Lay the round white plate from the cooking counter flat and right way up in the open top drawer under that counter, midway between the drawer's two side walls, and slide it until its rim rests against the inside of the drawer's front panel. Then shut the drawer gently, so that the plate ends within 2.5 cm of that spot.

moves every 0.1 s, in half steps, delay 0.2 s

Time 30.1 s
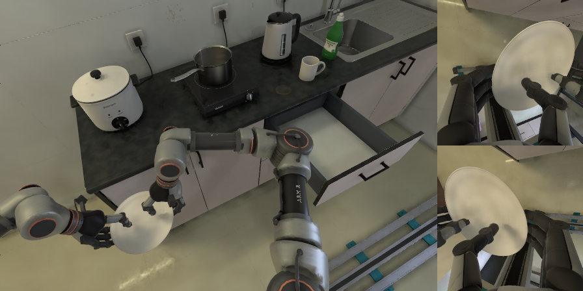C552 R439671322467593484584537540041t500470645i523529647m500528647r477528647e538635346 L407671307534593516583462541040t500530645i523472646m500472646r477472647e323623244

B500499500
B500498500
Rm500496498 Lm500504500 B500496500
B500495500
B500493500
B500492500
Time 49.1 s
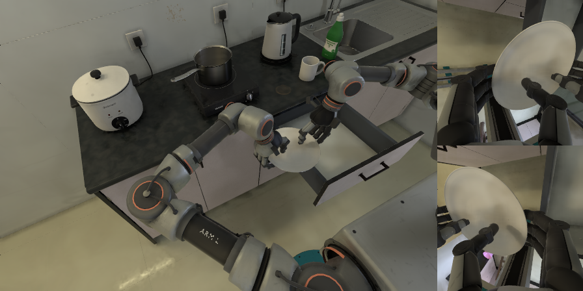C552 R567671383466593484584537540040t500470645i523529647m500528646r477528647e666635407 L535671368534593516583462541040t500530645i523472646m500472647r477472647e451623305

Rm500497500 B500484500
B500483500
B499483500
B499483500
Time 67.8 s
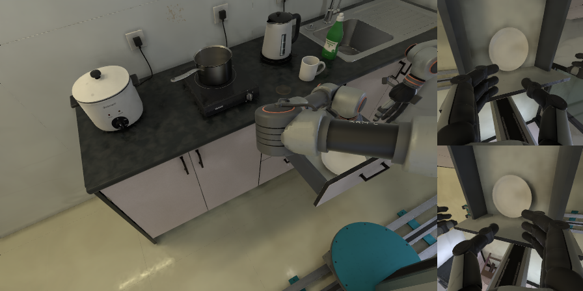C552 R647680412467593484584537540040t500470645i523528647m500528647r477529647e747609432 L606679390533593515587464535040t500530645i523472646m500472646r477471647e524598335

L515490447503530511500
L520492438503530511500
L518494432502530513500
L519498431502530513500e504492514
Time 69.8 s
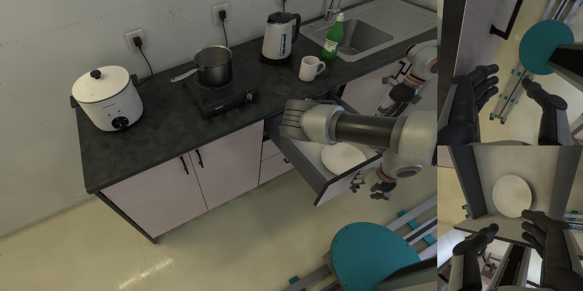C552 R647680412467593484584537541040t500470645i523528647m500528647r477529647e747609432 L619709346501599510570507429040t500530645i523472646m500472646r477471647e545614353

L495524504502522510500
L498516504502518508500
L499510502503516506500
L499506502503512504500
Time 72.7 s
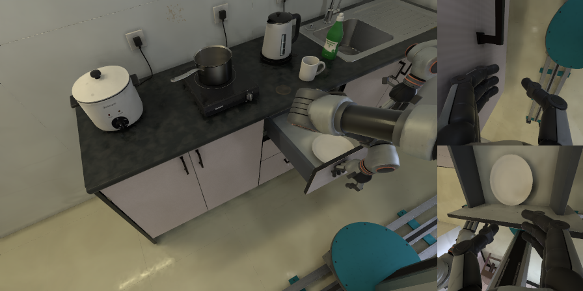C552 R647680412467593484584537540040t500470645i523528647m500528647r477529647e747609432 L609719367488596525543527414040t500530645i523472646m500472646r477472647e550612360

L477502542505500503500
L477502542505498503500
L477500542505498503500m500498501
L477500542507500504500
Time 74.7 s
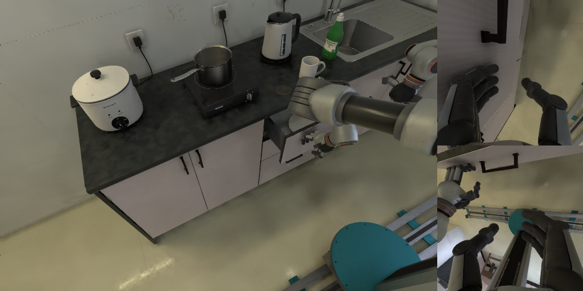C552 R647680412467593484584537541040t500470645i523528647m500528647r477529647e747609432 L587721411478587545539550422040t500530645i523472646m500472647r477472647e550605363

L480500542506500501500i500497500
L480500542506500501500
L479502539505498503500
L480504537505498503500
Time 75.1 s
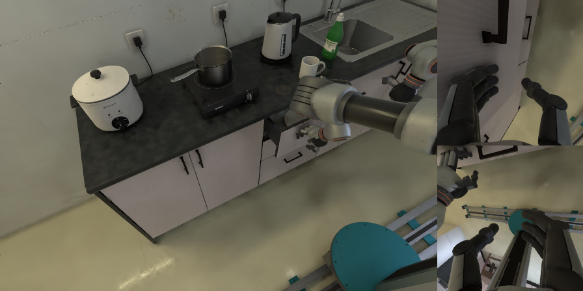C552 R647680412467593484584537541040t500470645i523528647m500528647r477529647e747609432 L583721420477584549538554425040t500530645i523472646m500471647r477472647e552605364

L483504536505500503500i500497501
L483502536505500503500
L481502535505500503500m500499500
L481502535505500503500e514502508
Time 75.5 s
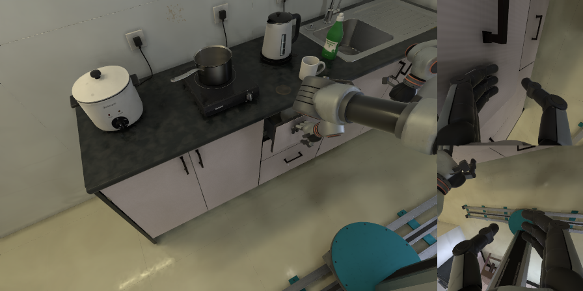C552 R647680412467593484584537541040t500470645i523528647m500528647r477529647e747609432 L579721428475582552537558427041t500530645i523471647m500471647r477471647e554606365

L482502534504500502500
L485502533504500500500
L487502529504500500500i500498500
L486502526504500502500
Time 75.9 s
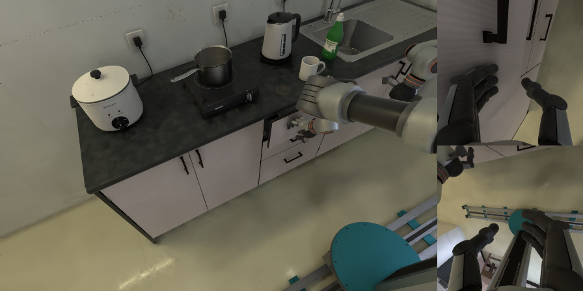C552 R647680412467593484584537541040t500470645i523528647m500528647r477529647e747609432 L575722436473579555535561429041t500530645i523471647m500471646r477471647e557607367

L487502525504500502500
L486500522i500498500m500499501
L487500520502498501500
L490500519
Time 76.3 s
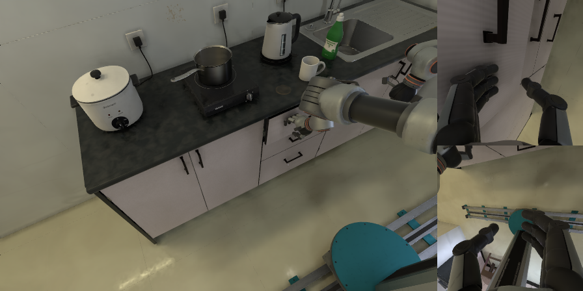C552 R647680412467593484584537541040t500470645i523528647m500528647r477529647e747609432 L572722442473577557535563431041t500530645i523471647m500471646r477471647e559609367

L493502517i500499500m500501500
L495500513i500501500
L494500511m500501499
L494500511
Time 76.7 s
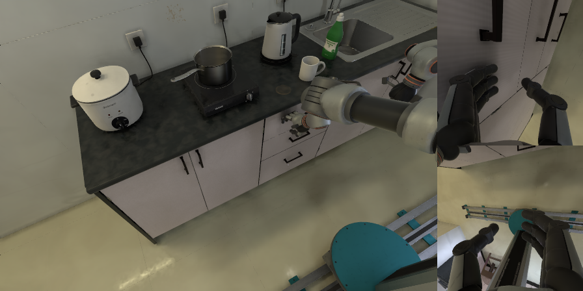C552 R647680412467593484584537541040t500470645i523528647m500528647r477529647e747609432 L570722446472577557535564432041t500530645i523470647m500471647r477471647e561610368

L495500509i500501500
L498498508
L498498508
L496500507
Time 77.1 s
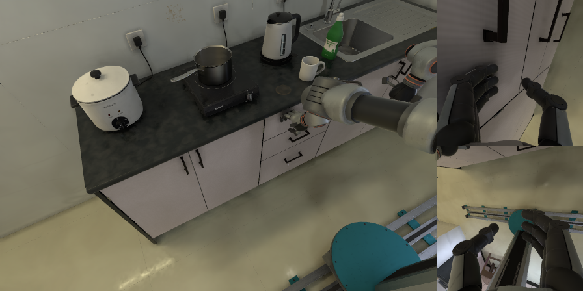C552 R647680412467593484584537541040t500470645i523528647m500528647r477529647e747609432 L569722448472577557535564431040t500530645i523471647m500472646r477471647e563610369

hold
L496502507
Li500497500
L496502507m500497501
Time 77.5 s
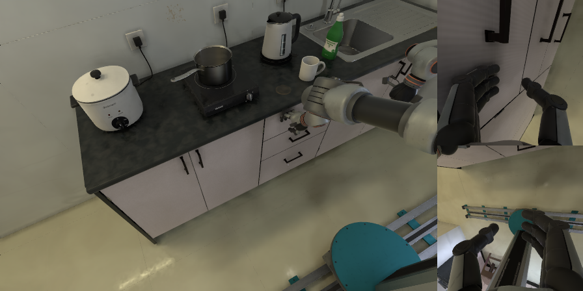C552 R647680412467593484584537541040t500470645i523528647m500528647r477529647e747609432 L569722448472576558535564432039t500530645i523474646m500473646r477473647e563611369

Li500496501
Li500495501m500496501r500497500
hold
Li500495501m500496501
Li500494501m500495501r500496500
hold
Li500494501
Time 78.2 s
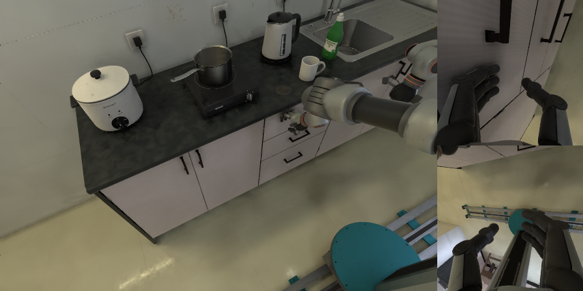C552 R647680412467593484584537541040t500470645i523528647m500528647r477529647e747609432 L569722448472576559535565432039t500530645i523473647m500473647r477473646e563611369

L495500504m500495501r500496501
L499500497i500493501
L508498484r500496501
L516496470r500498500
L521496457i500501499m500501499r500501500
L524496454i500504499m500503499r500502500
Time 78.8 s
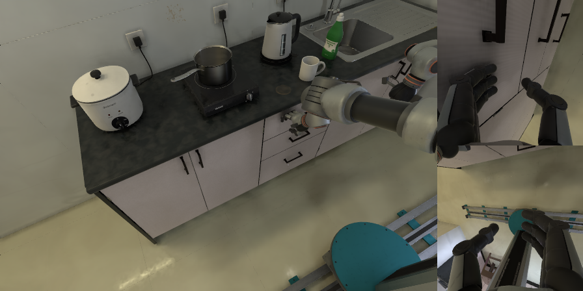C552 R647680412467593484584537540040t500470645i523528647m500528647r477529647e747609432 L570722446472577558535564432043t500530645i523467648m500469648r477469647e562610368

L521496461
L515498472i500503500
L508500486r500501500
L502500496500500500500
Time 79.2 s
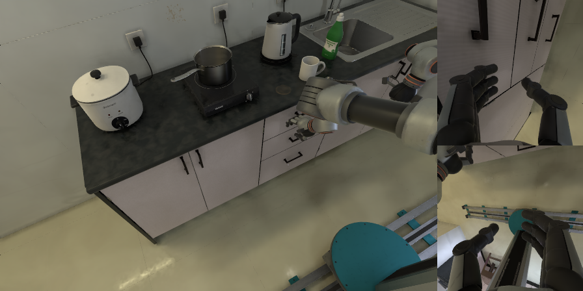C552 R647680412467593484584537540040t500470645i523528647m500528647r477529647e747609432 L575720437472577558535564432041t500530645i523470647m500471647r477471647e557608367

L500500500
hold
Rt500497500i500503500m500503500r500503500 Lt500503500i500497500m500498500r500498500
Rt500491500i500509500m500509500r500508500 L502498496t500509500i500492500m500492500r500492500
R503498499t500486500i500514500m500514500r500513500 L506494489t500514500i500487500m500487500r500487500
R510494498t500482500i500517500m500517500r500517500 L512486477t500517500i500483500m500483500r500483500
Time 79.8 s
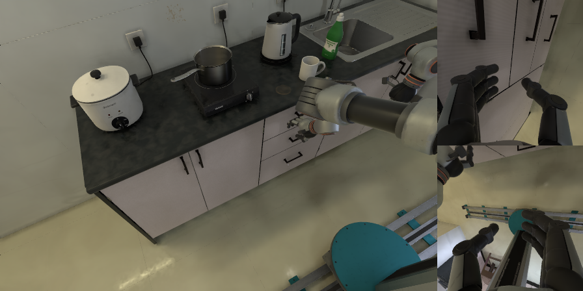C552 R647680412467593484584537540041t500470645i523529647m500529647r477529647e747609432 L575720436472577558535564432042t500530645i523471647m500471647r477471647e557608366

R515492497t500481500i500518500m500518500r500518500 L518480466t500519500i500482500m500482500r500482500
R515490497t500481500i500518500m500518500r500518500 L519478460t500519500i500482500m500482500r500482500
R517492498t500482500i500518500m500518500r500518500 L518476458t500517500i500482499m500482499r500482499e483480498
R516492500t500479500i500517500m500514500r500517500 L520476458t500520500i500485500m500482500r500485500
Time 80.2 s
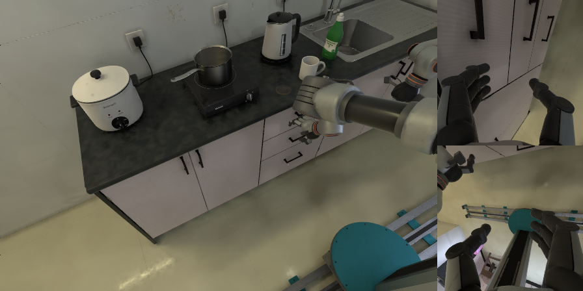C552 R649679412467593484584537541076t500453645i523547647m500547647r477547647e749608432 L578718431472577558535564432076t500547645i523454647m500453647r477454647e554606365

R514490499t500483500i500512500m500511500r500513500 L520478458i500484500m500485500r500487500
R514490499t500490500i500509499m500509499r500509499 L520478458t500510500i500489500m500490500r500491500
R513492498t500494499i500505499m500508499r500505499 L520478458t500505500r500493499
R510494498i500503500r500503500 L517480464t500505500
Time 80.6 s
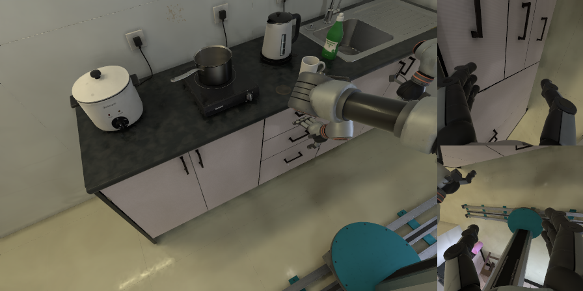C552 R653677411467593484584537540119t500430646i523569647m500566647r477569647e753607431 L582712421472577558535564432121t500568646i523432647m500430647r477433647e550602364

R509494500m500502500 L513484471r500498500
R507496499t500499500 L510490478t500502499
R505498498 L508494486
L504496493
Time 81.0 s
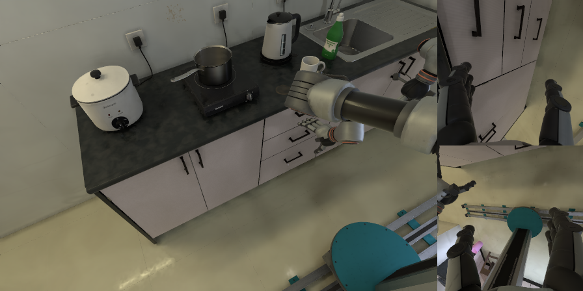C552 R655675411467593484584537540126t500424645i523574646m500574646r477574646e756606431 L586708413472577558535564432126t500575645i523426647m500426647r477426646e548600363

R502500501 L504498497
hold
hold
hold
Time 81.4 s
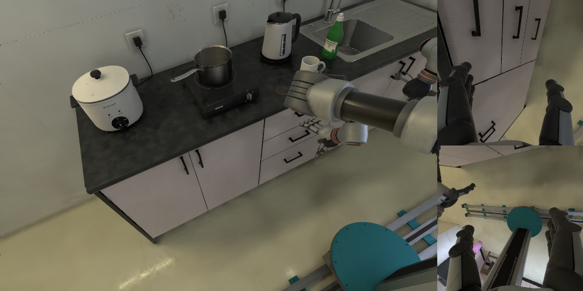C552 R656675411467593484584537541126t500424645i523574647m500574646r477574647e756605431 L587707411472577558535564432126t500575645i523426647m500426647r477426647e547600363

hold
hold
hold
hold
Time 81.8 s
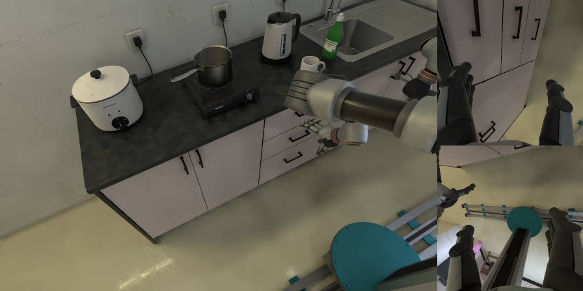C552 R656675411467593484584537540126t500424645i523574647m500574646r477574647e756605431 L587707411472577558535564432126t500576645i523426647m500426647r477426647e547600363

hold
hold
hold
hold
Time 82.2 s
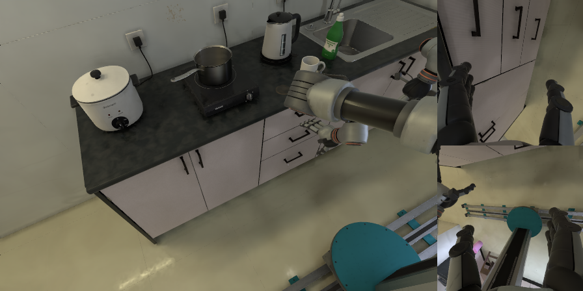C552 R656675411467593484584537540126t500424645i523574647m500574646r477574647e756605431 L587707411472577558535564432126t500576645i523426647m500426647r477426647e547600363

done
